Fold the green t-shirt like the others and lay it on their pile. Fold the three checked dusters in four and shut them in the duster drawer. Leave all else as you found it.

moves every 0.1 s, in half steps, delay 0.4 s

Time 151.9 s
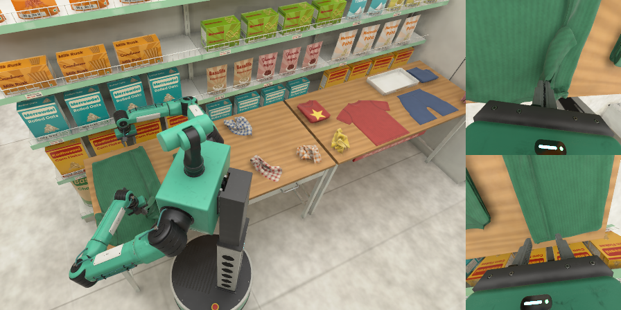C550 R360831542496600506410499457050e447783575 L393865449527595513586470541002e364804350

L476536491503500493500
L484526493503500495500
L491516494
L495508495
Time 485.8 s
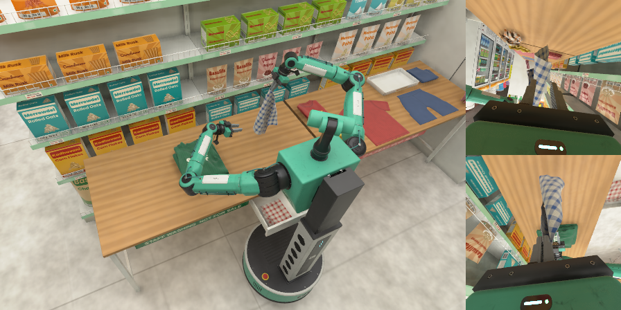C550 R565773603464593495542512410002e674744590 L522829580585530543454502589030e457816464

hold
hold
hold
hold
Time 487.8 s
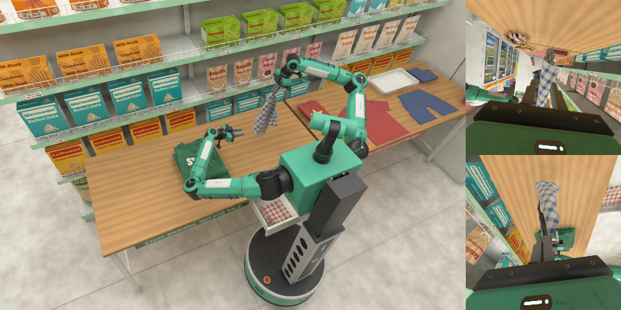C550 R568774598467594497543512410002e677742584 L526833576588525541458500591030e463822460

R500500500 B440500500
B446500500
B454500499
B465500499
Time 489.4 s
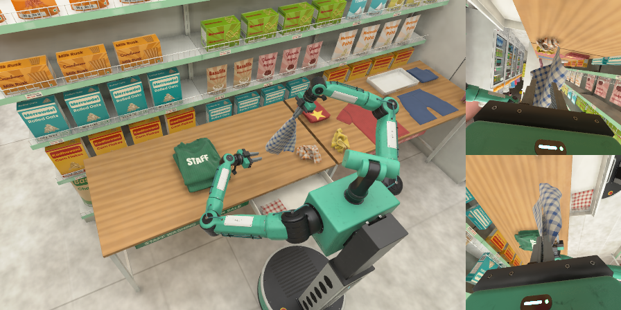C550 R593773549467594498542513410002e701742535 L550832527588526540458500591030e486822413

hold
hold
hold
hold
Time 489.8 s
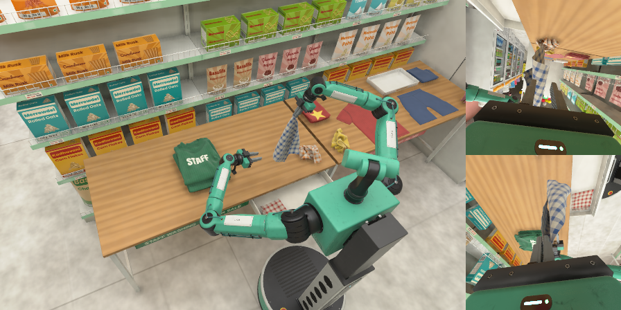C550 R592773549467594498542513410002e700742535 L550833528588525540458500591030e486822413

hold
hold
hold
hold
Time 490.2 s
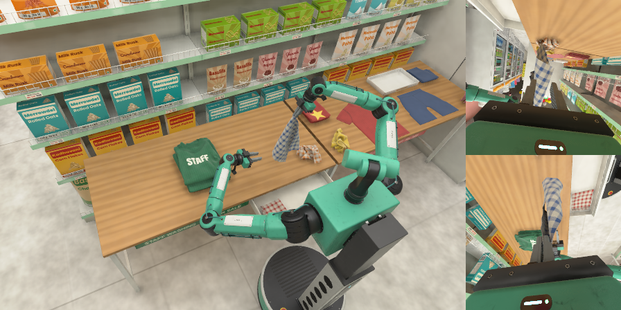C550 R592773549467594498542513410002e700742535 L550833528588526540458500591030e486822413

hold
hold
hold
hold
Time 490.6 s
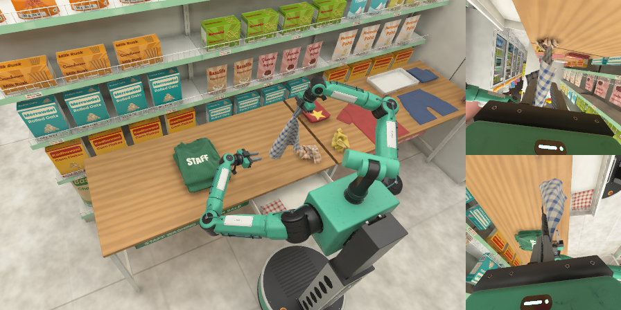C550 R592773549467594498542513410002e700742535 L550833528588525540458500591030e486822413

hold
hold
hold
hold
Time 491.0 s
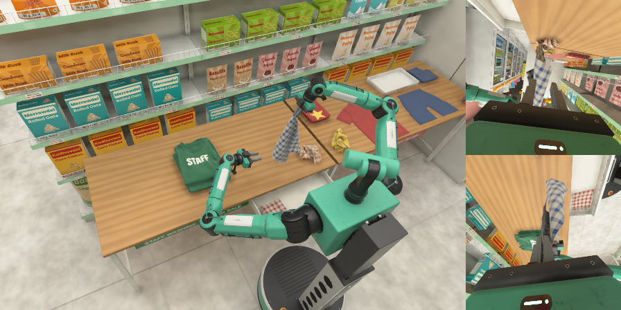C550 R592773549467594498542513410002e700742535 L550833528588525540458500591030e486822413

hold
hold
hold
hold
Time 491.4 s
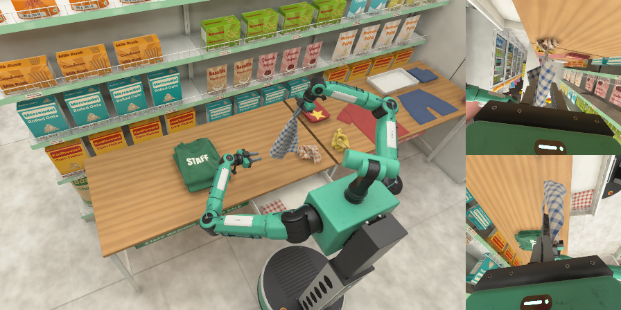C550 R592773549467594498542513410002e700742535 L550833528588525540458500591030e486822413

hold
hold
hold
hold
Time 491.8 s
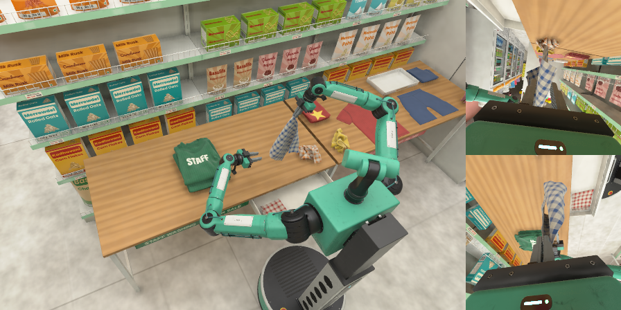C550 R592773549467594498542513410002e700742535 L550833528588525540458500591030e486822413

hold
hold
hold
hold
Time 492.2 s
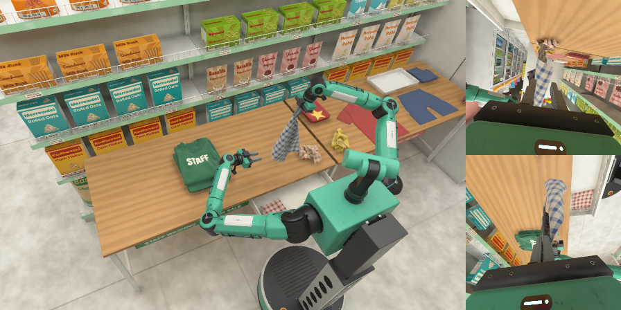C550 R592773549467594498542513410002e700742535 L550833528588525540458500591030e486822413

hold
hold
hold
hold
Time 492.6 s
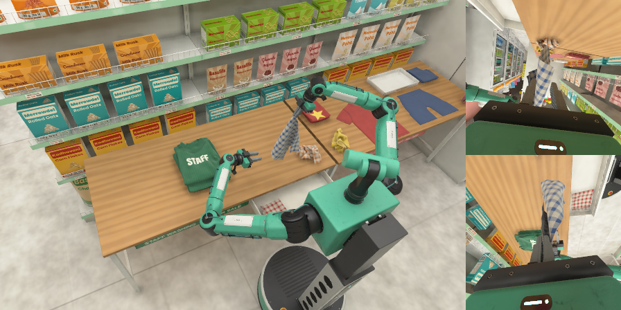C550 R592773549467594498542513410002e700742535 L550833528588525540458500591030e486822413

hold
hold
hold
hold
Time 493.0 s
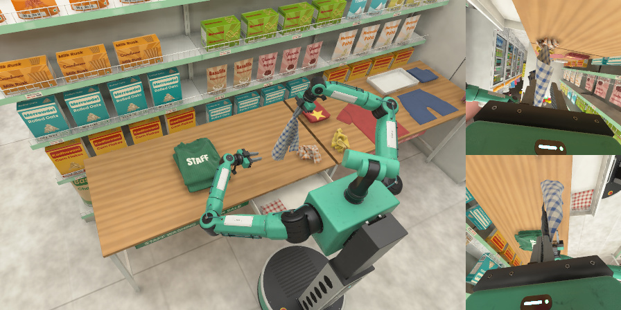C550 R592773549467594498542513410002e700742535 L550833528588525540458500591030e486822413

hold
hold
hold
hold
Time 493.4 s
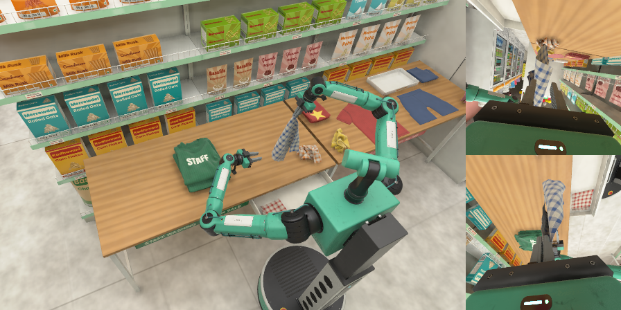C550 R592773549467594498542513410002e700742535 L550833528588525540458500591030e486822413

hold
hold
hold
hold
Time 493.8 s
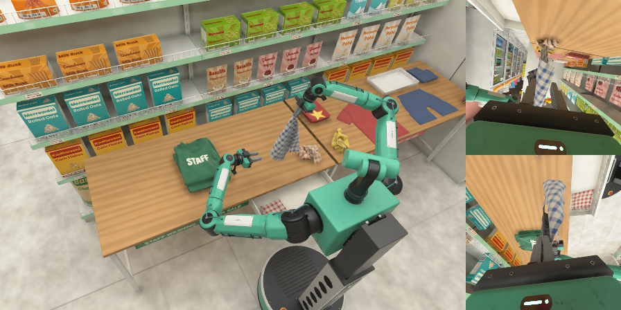C550 R592773549467594498542513410002e700742535 L550833528588525540458500591030e486822413

hold
hold
hold
hold
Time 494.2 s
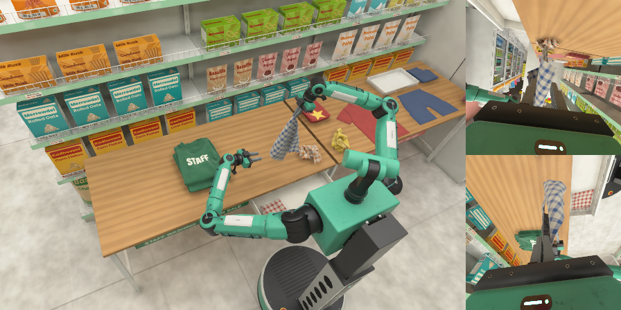C550 R592773549467594498542513410002e700742535 L550833528588525540458500591030e486822413

hold
hold
hold
L514498489502498498500
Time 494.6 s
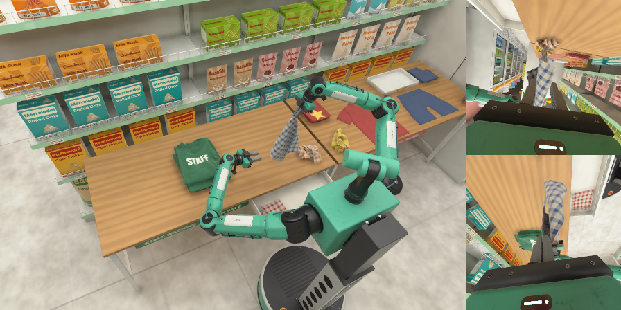C550 R592773549467594498542513410002e700742535 L550833528588525540458500591030e486822413

L526496478503496495503
L542492473503494493500
L552490473505494493500
L561492480504494491500
L565492487504496491503e510518500
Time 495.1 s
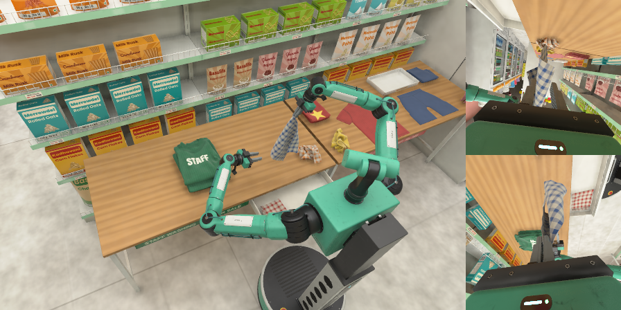C550 R592773549467594498542513410002e700742535 L551833527588525541458500591030e486822412

L566492495504496491495e513516512
L566494501505498493500
L558496507503498495500
L551498512503498495500
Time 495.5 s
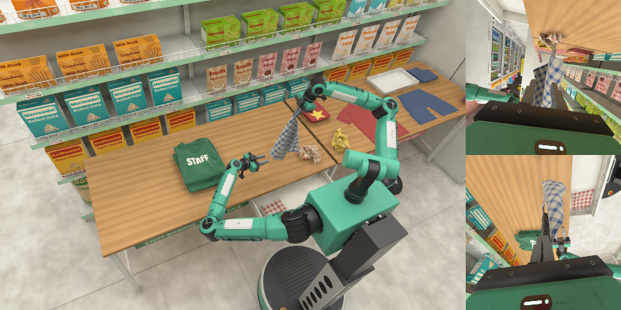C550 R592773549467594498542513410002e700742535 L561831522587519545454500589033e487826408

L539496511
L526496507502500498500
L511496504
hold
